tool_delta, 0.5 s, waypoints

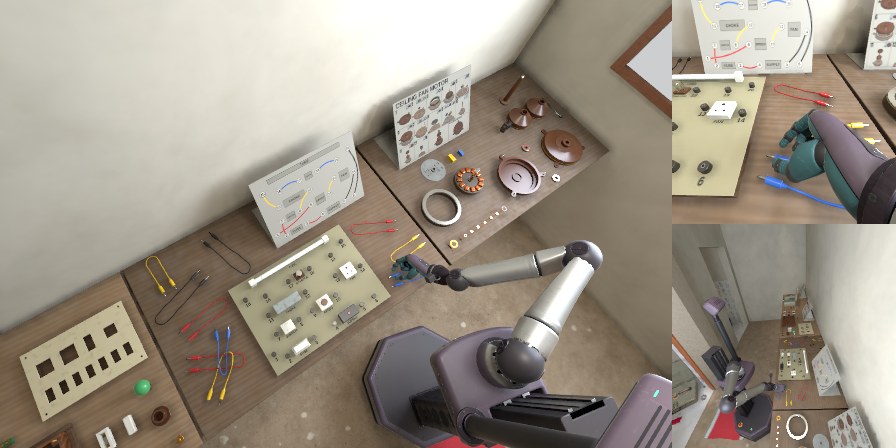R 345 1289 376, -57 80 -19, -32 0 95, 9, tips 15 30 124, 15 63 125, 6 43 75, -10 40 66, -21 39 59. Base. Camera 1323, 8 91 40, 100 -9 0

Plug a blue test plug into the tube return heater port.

R489499514503500496501t500500500i499501500m500500499r500501499l500500500
